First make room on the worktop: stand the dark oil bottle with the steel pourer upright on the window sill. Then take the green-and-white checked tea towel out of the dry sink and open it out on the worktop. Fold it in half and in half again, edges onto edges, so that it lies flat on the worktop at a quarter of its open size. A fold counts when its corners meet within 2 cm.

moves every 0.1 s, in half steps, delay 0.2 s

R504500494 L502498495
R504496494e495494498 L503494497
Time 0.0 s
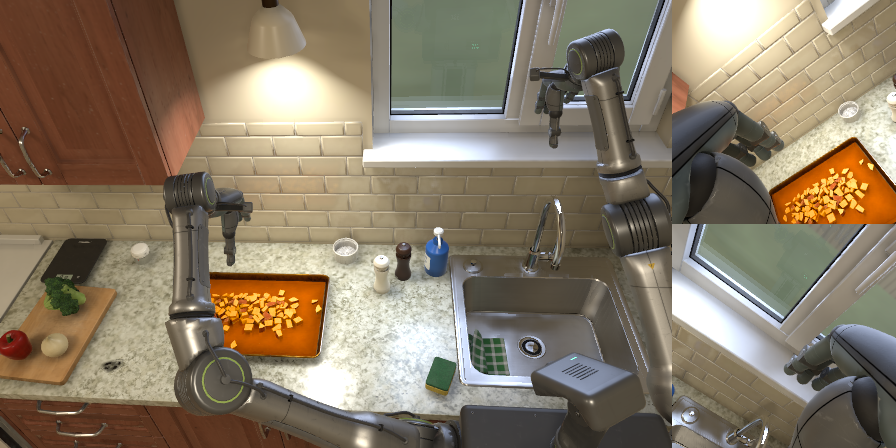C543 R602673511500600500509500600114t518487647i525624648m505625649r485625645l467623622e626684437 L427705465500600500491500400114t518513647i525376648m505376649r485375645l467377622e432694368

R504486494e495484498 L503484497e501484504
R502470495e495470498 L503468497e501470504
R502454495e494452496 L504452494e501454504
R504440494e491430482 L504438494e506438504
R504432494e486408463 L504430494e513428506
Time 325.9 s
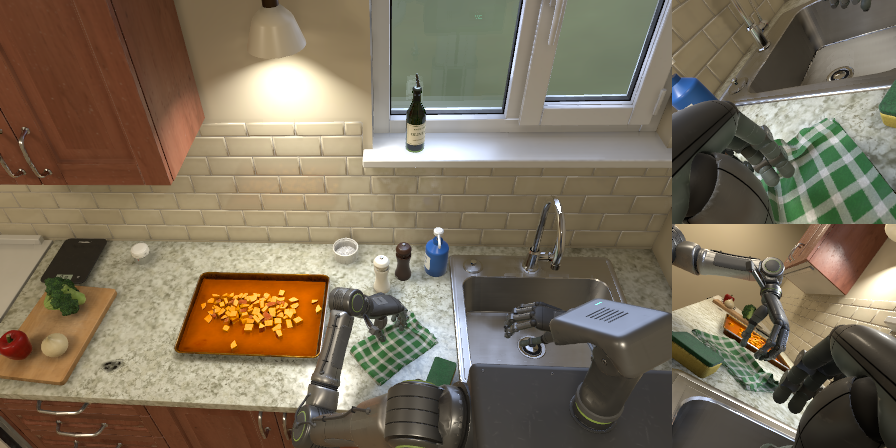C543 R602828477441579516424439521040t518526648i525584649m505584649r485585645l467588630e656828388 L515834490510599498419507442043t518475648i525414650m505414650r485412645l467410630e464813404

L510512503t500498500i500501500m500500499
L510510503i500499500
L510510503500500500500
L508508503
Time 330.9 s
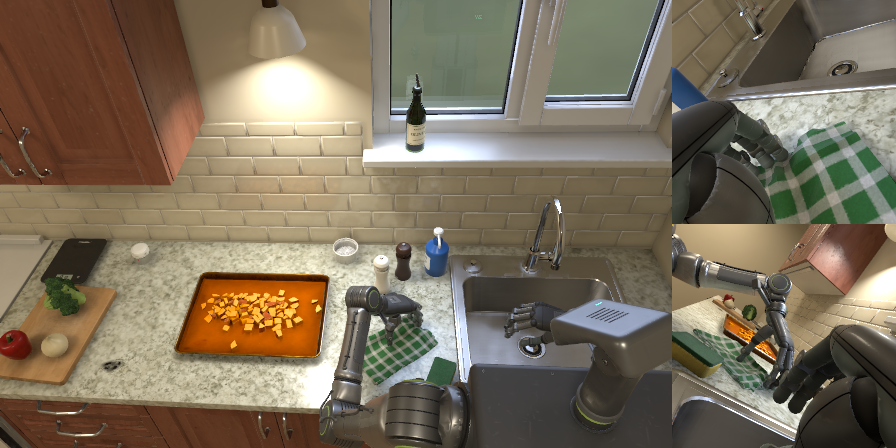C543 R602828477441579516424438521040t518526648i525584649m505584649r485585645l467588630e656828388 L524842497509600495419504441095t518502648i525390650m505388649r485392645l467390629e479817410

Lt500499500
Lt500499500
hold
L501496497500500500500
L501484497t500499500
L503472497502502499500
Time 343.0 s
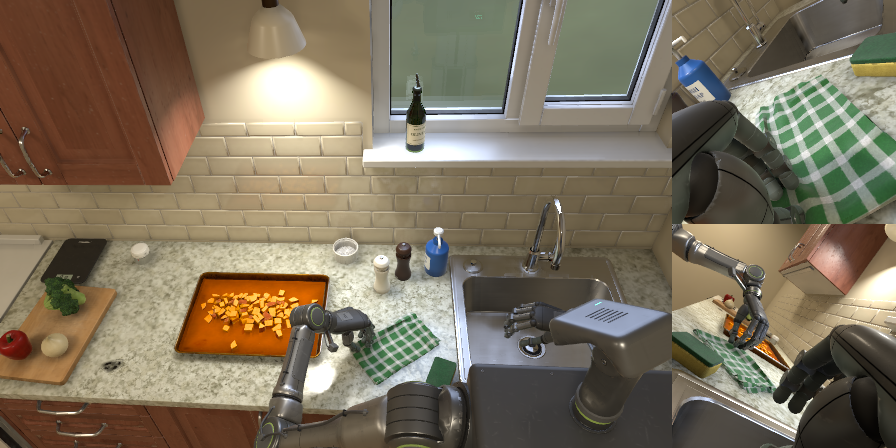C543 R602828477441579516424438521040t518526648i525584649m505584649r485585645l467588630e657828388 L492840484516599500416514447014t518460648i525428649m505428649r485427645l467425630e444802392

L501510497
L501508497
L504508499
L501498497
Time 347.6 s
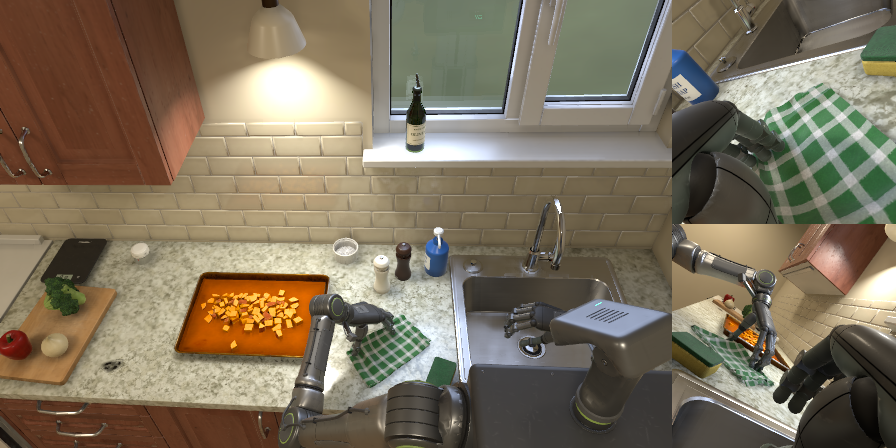C543 R602828477441579516424438521040t518526648i525584649m505584649r485585645l467588630e657828388 L501842489508600495415504447114t518511647i526377649m504377649r485376645l467378623e456809401

hold
Lt500498500
hold
Lt500499500
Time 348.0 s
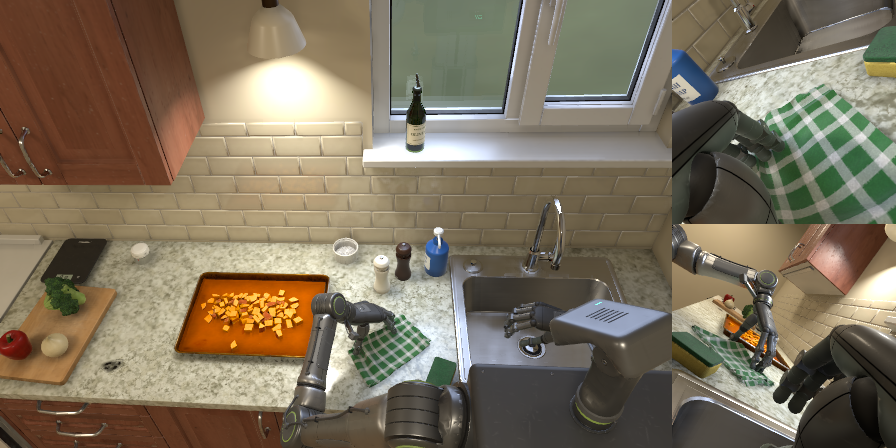C543 R602828477441579516424438521040t518526648i525584649m505584649r485585645l467588630e656828388 L502842490508600495415504447114t518511648i526377649m504377649r485376645l467378623e457809402

hold
hold
L501484497
L501470497
L501448497
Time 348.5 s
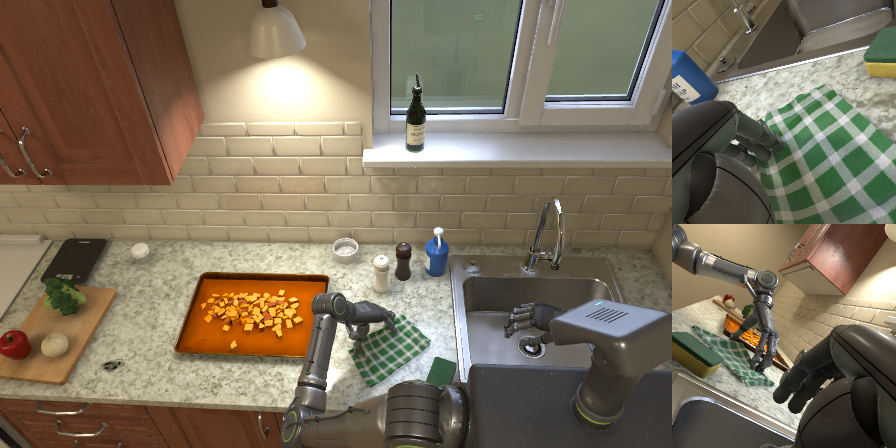C543 R602828477441579516424438521040t518526648i525584649m505584649r485585645l467588630e656828388 L502842490508600495415504447114t518511647i526377649m504377649r485376645l467378623e457809402

L500432494t500501500
L497424482t500502500
L491424465503502501500
L482434441504502505500
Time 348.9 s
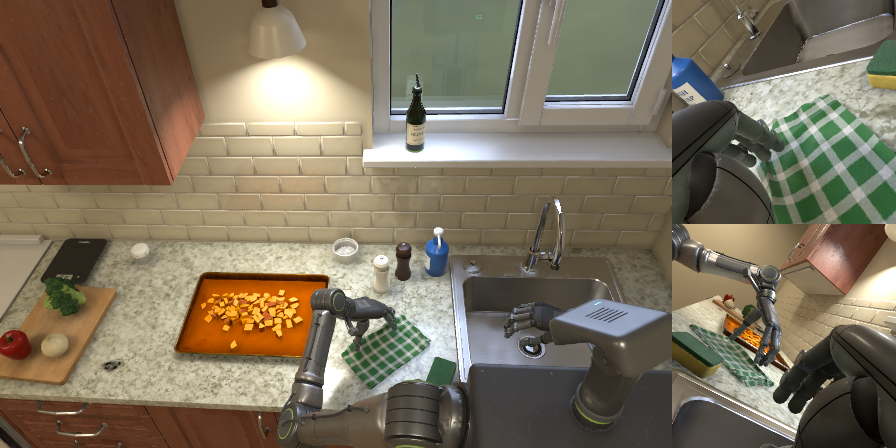C543 R602828477441579516424438521040t518526648i525584649m505584649r485585645l467588630e656828388 L502834490508600495415504447114t518511647i526377649m504377649r485376645l467378623e453805404

L475440417505502507500
L469448401503502507500
L468450394503504507500
L468456399503504507500
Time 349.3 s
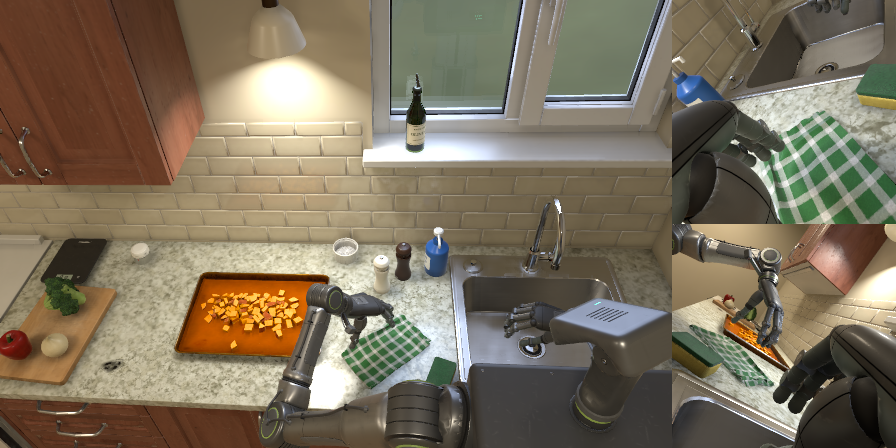C543 R602828477441579516424438521040t518526648i525584649m505584649r485585645l467588630e657828388 L498824480505600498415503448114t518512647i526377649m504377649r485376645l467378623e441797396

L472462410502504506500
L479470429501502504500
L486478447501502502500
L492486469
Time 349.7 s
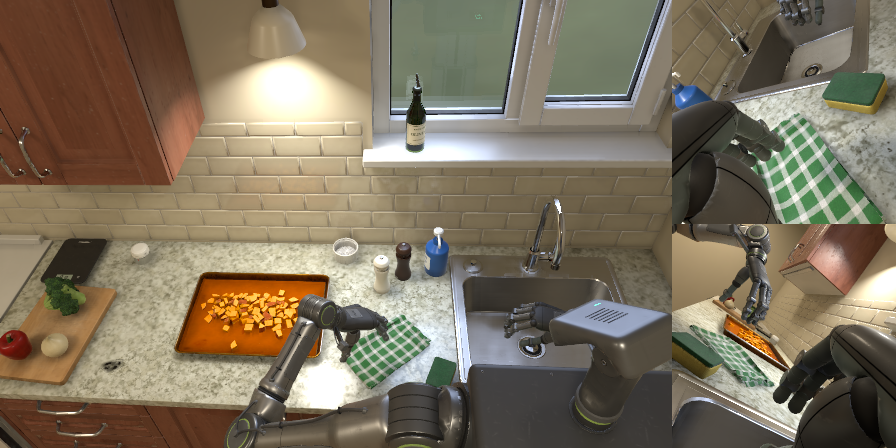C543 R602828477441579516424438521040t518526648i525584649m505584649r485585645l467588630e657828388 L492817464501600500414501449114t518512647i526377649m504377649r485376645l467378623e426784383

hold
hold
hold
hold
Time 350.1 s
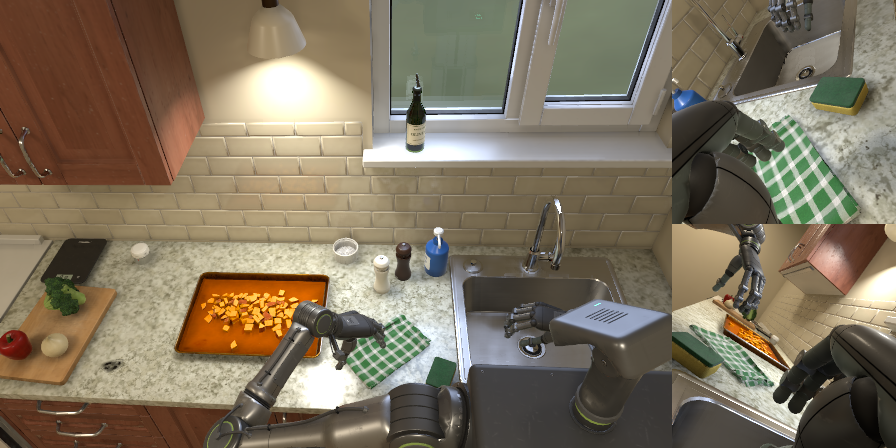C543 R602828477441579516424438521040t518526648i525584649m505584649r485585645l467588630e657828388 L491815460501600500413501450114t518512647i526377649m504377649r485376645l467378623e423778380

R505488492t500498500i500503500m500503500r500503500l500502500 L487490494
R511474485t500494500i500506500m500506500r500506500l500506500 L471482492498502501500
R519458476t500491500i500509500m500509500r500509500l500509500 L444470489494504500500
R525446471t500489500i500510500m500510500r500510500l500510500 L426460485491504499500
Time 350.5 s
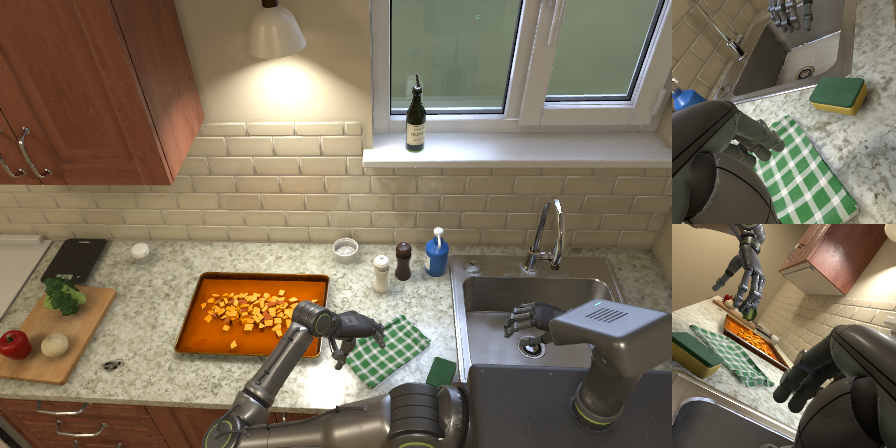C543 R602827476441579516424438521045t518524648i525587649m505587649r485588645l467590630e657828387 L489814459501600500413500450114t518512647i526377649m504377649r485376645l467378623e421775379

R528438468t500489500i500511500m500511500r500511500l500509500 L410452483490506497500
R530434465t500489500i500511500m500511500r500511500l500510499 L401448482488506496500
R530434465 L397446483485508495500
R528436466 L397446483483508494500
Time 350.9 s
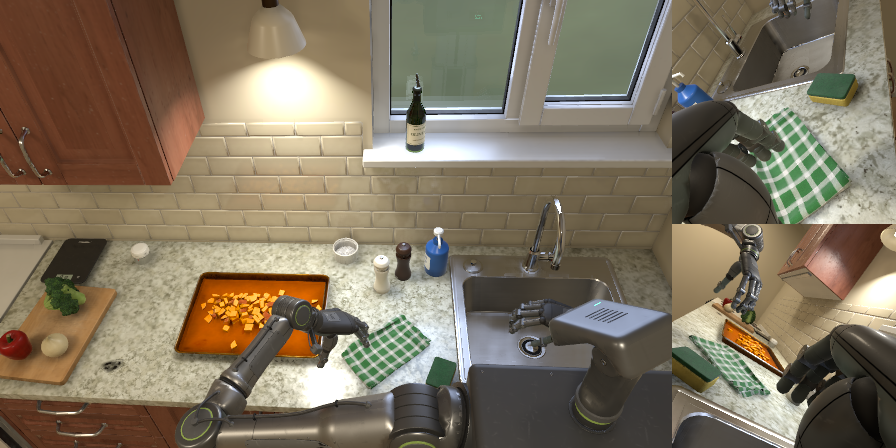C543 R606817471441579517424439521072t518511648i525601650m505601649r485602645l467604630e663828386 L475807457502600494412499453114t518512647i526377649m504377649r485376645l467378623e412752376

R523446472 L402446484483508494500
R519458476 L408450484483508494500
R511476485 L424458486485508495500
L444470487488506496500
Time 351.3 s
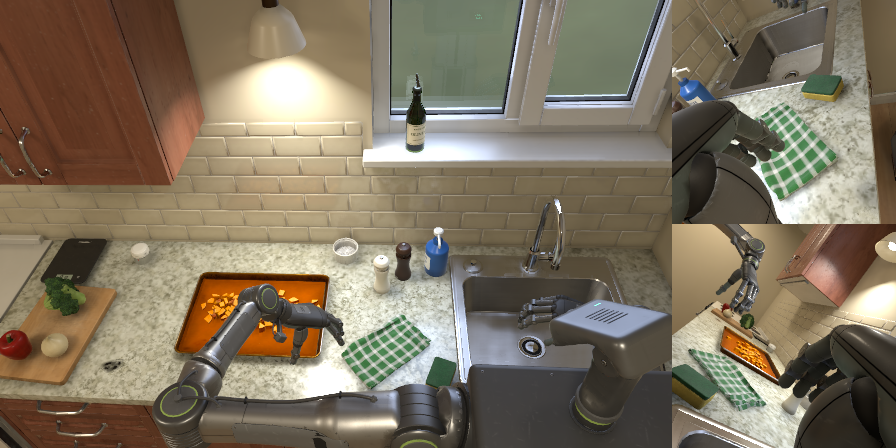C543 R610808467441579517424439521080t518507648i525605649m505605649r485605645l467607629e670827386 L459798454505599485409498458114t518512647i525377649m504377649r485376645l467378623e409732375

R503496497 L469482491
L486490492496502500500
hold
hold
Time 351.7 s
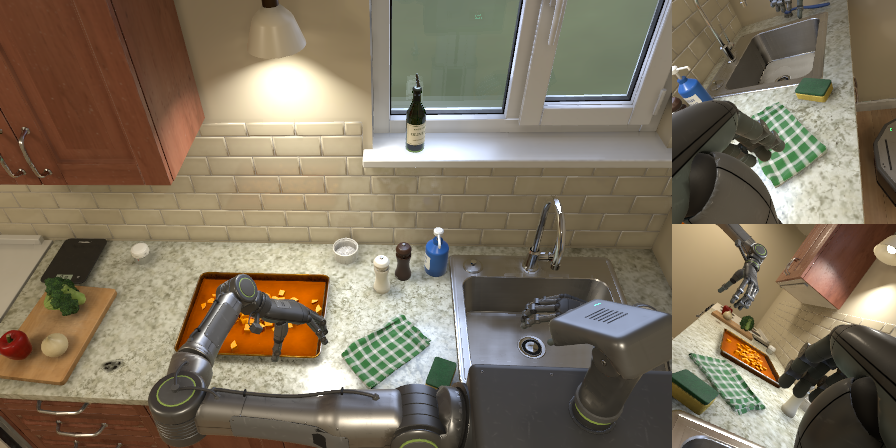C543 R611807466441579516424438521080t518507648i525605649m505605649r485605645l467607629e671826386 L451795453507598480408498460114t518512647i525377649m504377649r485376645l467378623e409728376

hold
hold
hold
hold
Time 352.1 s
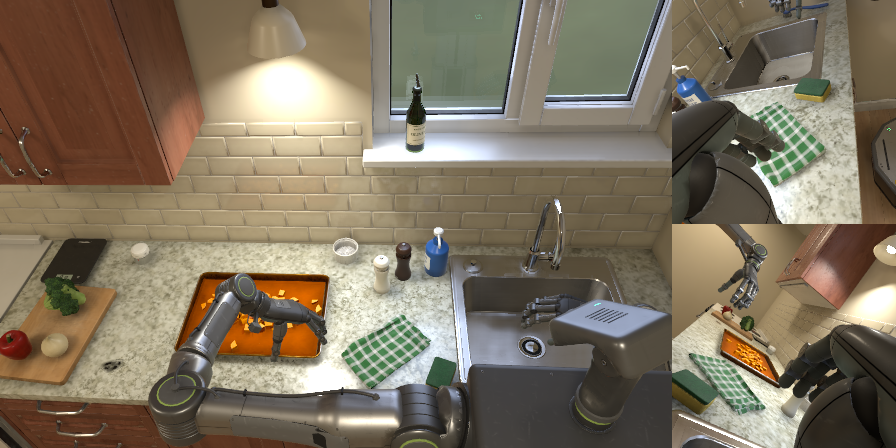C543 R611807466441579516424438521080t518507648i525605649m505605649r485605645l467607629e671826386 L451795453507598479408498460114t518512647i525377649m504377649r485376645l467378623e409728376

hold
hold
hold
hold
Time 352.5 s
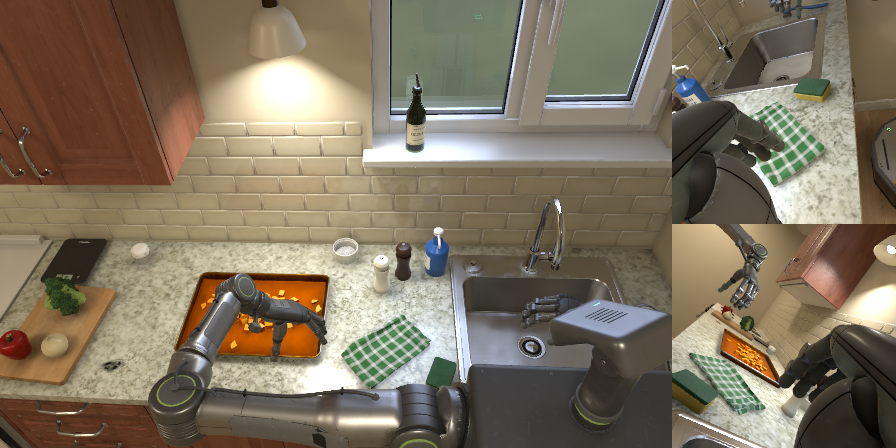C543 R611807466441579516424438521080t518507648i525605649m505605649r485605645l467607629e671826386 L451795453507598479408498460114t518512647i525377649m504377649r485376645l467378623e409728376

done
